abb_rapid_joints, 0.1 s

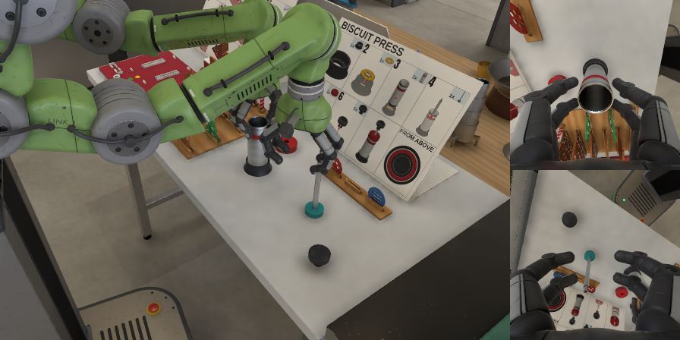R joints 0 -31 87 55 122 146 -11, 453 -197 194, 0 0 -100, -68 74 0, 52, tips 19 -34 133, 18 34 134, -18 34 133, -18 -34 133. L joints -23 -18 82 34 41 -121 67, 469 31 126, 0 0 -100, -100 -5 0, 49, tips 18 32 147, 18 -32 147, -18 -33 146, -18 33 146. Torso joints 809. Base. Camera 116 -767 735, 30 70 -65, 92 -40 0
T_ROB_R: MoveAbsJ [-0.1,-30.7,87.1,55.3,121.9,145.7,-10.7], vmax, fine, tool0;
T_ROB_R: g_MoveTo 52.3;
T_ROB_R: Set_thumb [18.5,-34.3,132.8];
T_ROB_R: Set_index [18.4,34.0,133.6];
T_ROB_R: Set_middle [-18.4,34.4,133.3];
T_ROB_R: Set_ring [-18.4,-34.0,133.4];
T_ROB_L: MoveAbsJ [-23.3,-18.2,81.6,34.4,41.3,-120.8,67.5], vmax, fine, tool0;
T_ROB_L: g_MoveTo 48.9;
T_ROB_L: Set_thumb [18.4,32.4,146.6];
T_ROB_L: Set_index [18.4,-32.4,146.9];
T_ROB_L: Set_middle [-18.4,-32.5,146.5];
T_ROB_L: Set_ring [-18.4,32.5,146.0];
Set_torso [809.1];
Set_base [0.0,0.0,0.0];

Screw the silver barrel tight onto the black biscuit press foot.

T_ROB_R: g_MoveTo 52.1;
T_ROB_R: Set_thumb [18.5,-34.4,132.8];
T_ROB_R: Set_index [18.4,34.2,133.9];
T_ROB_R: Set_middle [-18.4,33.9,133.0];
T_ROB_R: Set_ring [-18.4,-33.6,133.0];
T_ROB_L: MoveAbsJ [-23.0,-19.3,85.3,30.3,40.4,-118.4,90.4], vmax, fine, tool0;
T_ROB_L: g_MoveTo 49.3;
T_ROB_L: Set_index [18.4,-32.3,147.0];
T_ROB_L: Set_ring [-18.4,32.8,146.1];
Set_base [0.1,0.1,0.0];
